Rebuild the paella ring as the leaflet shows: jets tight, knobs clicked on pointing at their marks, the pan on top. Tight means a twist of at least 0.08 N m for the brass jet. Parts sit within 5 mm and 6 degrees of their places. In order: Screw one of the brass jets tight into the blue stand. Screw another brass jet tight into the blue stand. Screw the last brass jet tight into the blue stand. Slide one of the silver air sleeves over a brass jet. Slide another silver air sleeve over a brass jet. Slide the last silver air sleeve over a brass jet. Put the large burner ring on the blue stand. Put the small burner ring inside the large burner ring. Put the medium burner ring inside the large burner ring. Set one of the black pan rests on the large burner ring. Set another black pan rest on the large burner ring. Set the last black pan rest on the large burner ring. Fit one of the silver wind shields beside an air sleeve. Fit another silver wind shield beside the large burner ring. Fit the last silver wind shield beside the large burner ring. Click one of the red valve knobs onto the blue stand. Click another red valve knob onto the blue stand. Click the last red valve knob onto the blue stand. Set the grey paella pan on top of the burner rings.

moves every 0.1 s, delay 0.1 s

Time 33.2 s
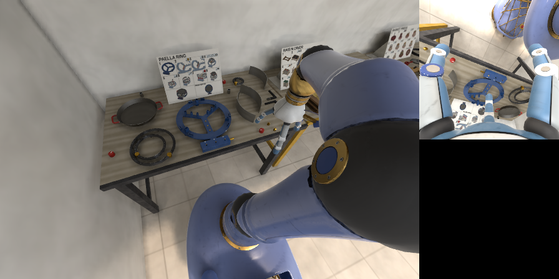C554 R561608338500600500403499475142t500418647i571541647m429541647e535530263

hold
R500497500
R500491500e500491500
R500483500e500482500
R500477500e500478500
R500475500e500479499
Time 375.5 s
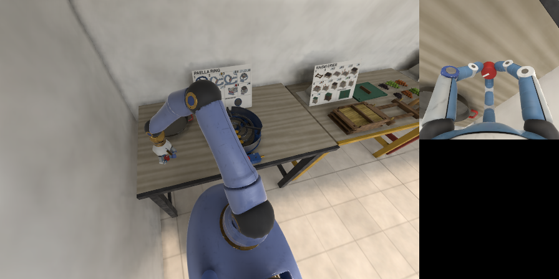C554 R448684355498600500407498464024t500480645i518509645m483510646e503561333

R564484502499494499500i482492491m517489491
R564484502500494499500
R564485503500494499500
R565485504499494499500
R565486504499493499500
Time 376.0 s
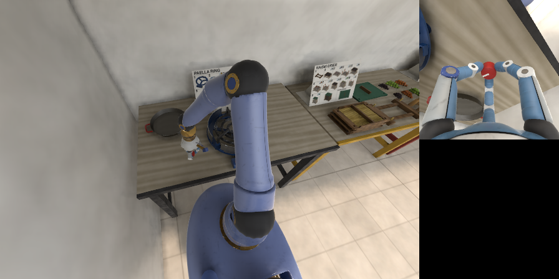C554 R480676357498600501411499454024t500480645i517510645m483510646e523550327

R565487503499493499500
R565490502499494499500e540491481
R566494503500494499500e539495482
R565499503500494499500e535499485
R563505502500494499500e532503489
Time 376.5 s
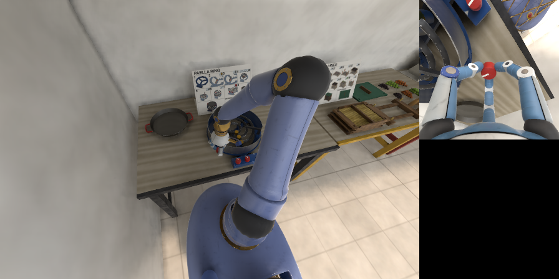C554 R516670359499600500418499443024t500480645i517510645m482510646e546544316

R562509502500494499500e531506492
R562512502500494500500e531509494
R560516501500494500500e532513496
R555520501500495499500e531517499
R544522501500496499500
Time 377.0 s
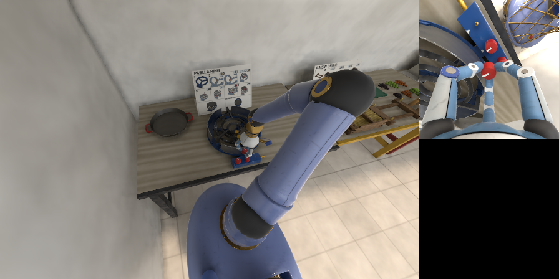C554 R554677360498600499425498433024t500480645i516510645m482510646e568551312

R533522502500496499500
R521517501
R511511501501499499500i484491492m518490490
R505505500
hold
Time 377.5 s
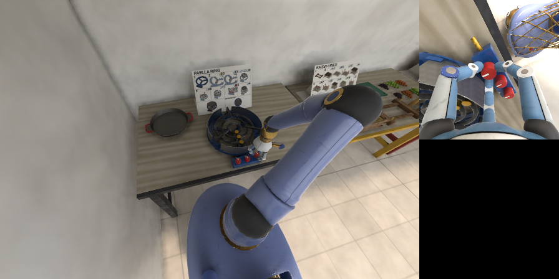C554 R567686360499600499429498430024t500480645i516510645m482510646e575557314

hold
hold
R498500499500499497500
R496501498500498492500
R496502499500498491500
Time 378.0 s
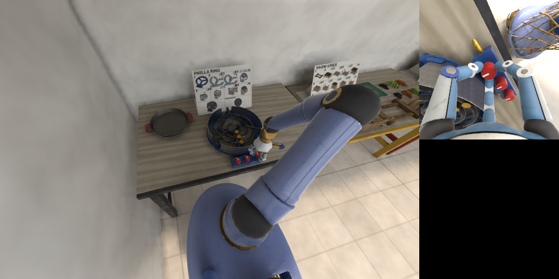C554 R567686360501600500429500429024t500480645i517510646m483510646e573557315

R498503500
R500505499
R501506499
R500506500
R499506501
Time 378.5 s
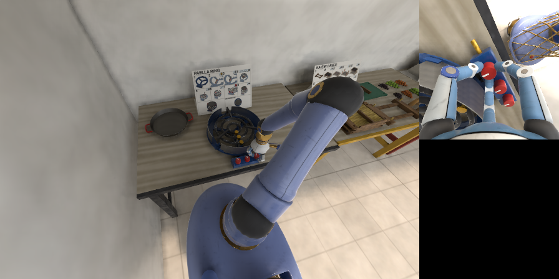C554 R567688360509600500431506428023t500480645i517510646m483510646e568556319

R499505500
hold
hold
R500500500
hold
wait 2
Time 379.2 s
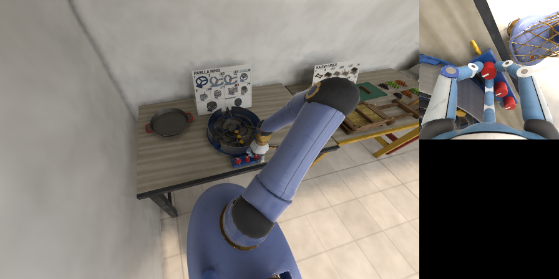C554 R567690360509600500431506428024t500480645i517510646m483510646e567557320

R500500500500500500500
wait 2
Ri483491491m516489491
Ri484492491
Rt500506498i492496497m508495497
R499502500t500499500i500500501m501500500
Ri501500500m499501500
Rt500499500i501501500
Rt500499499i501501499m498501499
Rt500498500i502502500m497502500
Rt500498500
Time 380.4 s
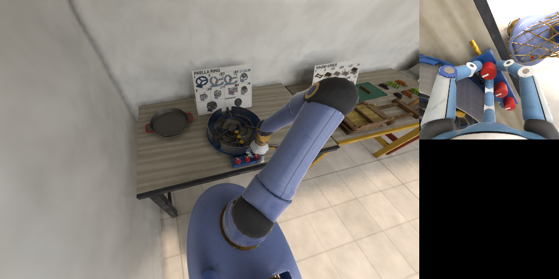C554 R567690360509600500431506428029t500476646i519511646m481511646e567557320

Rm498501500
Rt500500499i501500500
Rt500501500
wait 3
R499496500
R498490501
R493480502
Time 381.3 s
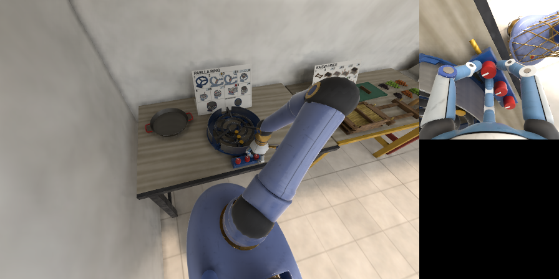C554 R566688360509600500431506428032t500476646i521512646m479512646e567556319

R487472503t500499500i501501500m499501501
R479466505t500498500i502501500m498501501
R474464507t500498501
R474468507
R476473506499500501500t500499500i501501500
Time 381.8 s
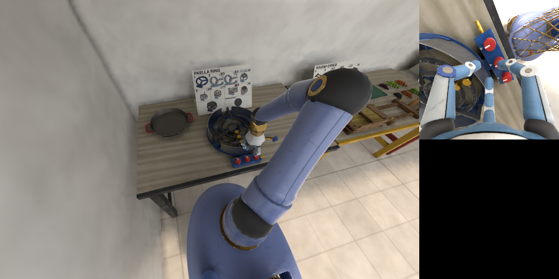C554 R557672363509600500431507428036t500474646i523513646m478513646e561547313

R483481504t500499500
R489488503m499500500
R495494502
hold
hold
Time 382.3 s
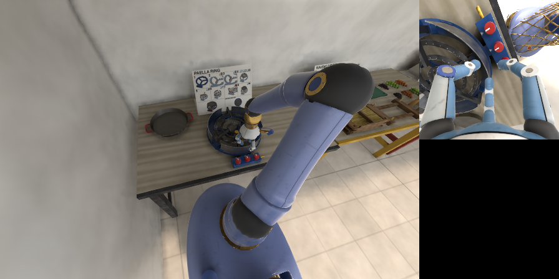C554 R550664364509600500431506428037t500473646i523513646m477513646e557544309

hold
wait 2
B504500500
B512500500
B521500500
B528500500
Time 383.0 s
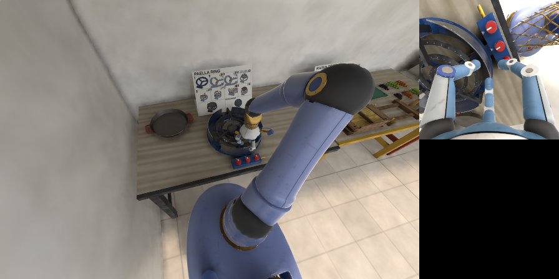C554 R550664364508600500431506428038t500473646i523513646m477513646e556544311

B533500500
B537501500
B540501501
B541500501
R500500500 B540500500
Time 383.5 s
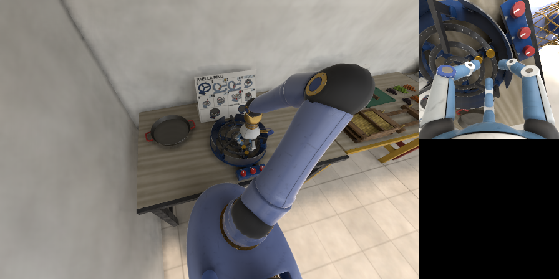C554 R550664364508600499431506428038t500473646i523513646m477513646e557544309

B536500500
B530500500
B523500500
B516500500
B508500500
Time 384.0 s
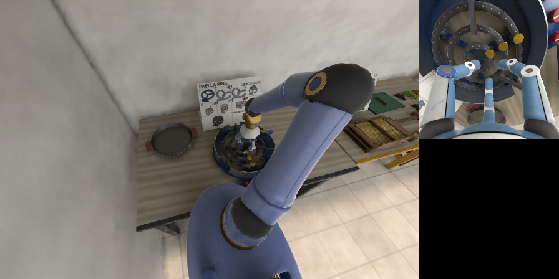C554 R550664364508600499431505428038t500473646i523513646m477513646e557544310

hold
hold
hold
hold
hold
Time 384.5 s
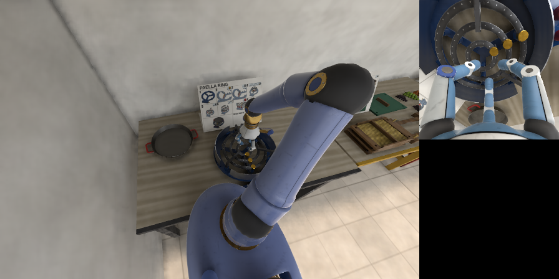C554 R550664364508600499431505428038t500473646i523513646m477513646e557544309

R491499505500501501500t500501500i499500500m501500500
R481498511499503502500t500505500i496498500m504498500
R468497519498505502500
R458496526498507503500t500505500m504498500
R451499530498508504500t500504500i496498500m504498500
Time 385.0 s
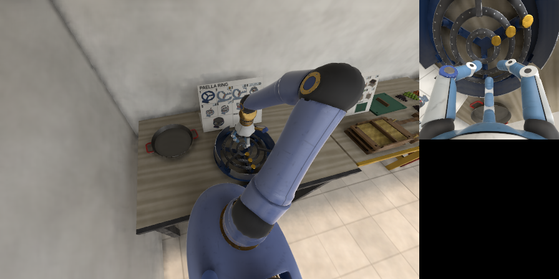C554 R541664369506600498427503431031t500477646i521512646m479512646e555546314

R449503531498508505500t500501500i500499500m501500500
R449507531499507505500t500504499i495497498m506497498
R450510529499508505500t500501500i499499500m502499500
R449515529499508505500t500503499i497498499m503498499
R448520529500508505500t500507497i492495496m508495496
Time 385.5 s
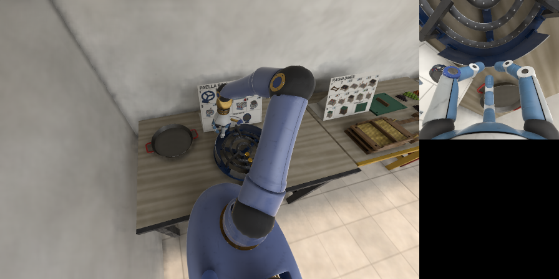C554 R513666385498600493418494443021t500482646i517510645m485509646e547557331

R448522529500508505500t500500501i500500501m500499500
R448522528500507505500t500497502m497501502
R451523526500507505500m495503503
R457523523501507504500
R465522518501505503500
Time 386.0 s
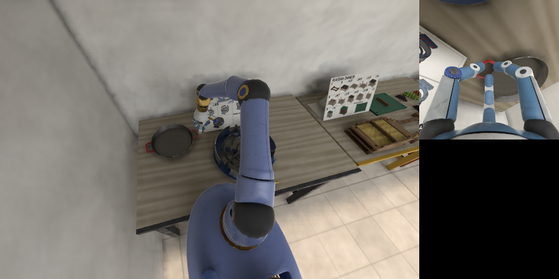C554 R484678400488599491412485456020t500482647i516509646m485509646e532577347

R473521512501504503500
R482516507
R491509503
R496504501501501501500
hold
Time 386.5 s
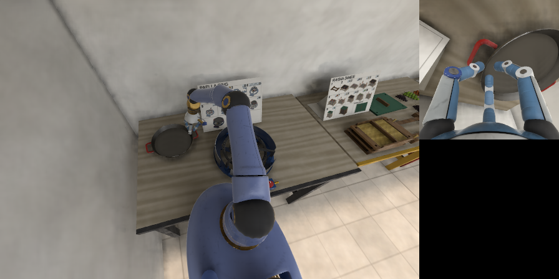C554 R471687406484598492410482461021t500481647i516509646m484509647e522589352

R501500501
hold
R501500500
R502502499501500499500
R503505498501501498500
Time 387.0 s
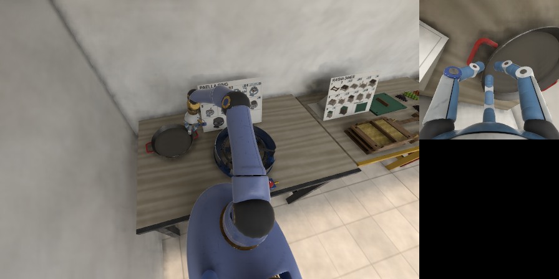C554 R471688406483598493409482462021t500481647i516509646m484509647e522589352

R501510497
R497515497
R494517497
R493516497
R495512498500500501500
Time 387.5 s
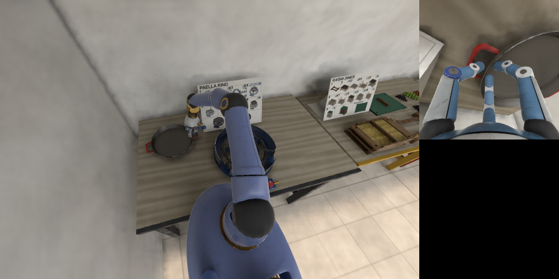C554 R470695405485599493409484462021t500481647i516509647m484509647e520593353

R498507499
R500503500
hold
hold
Rt500504500i498499500m503498500
Rt500506500i496498500m504497500
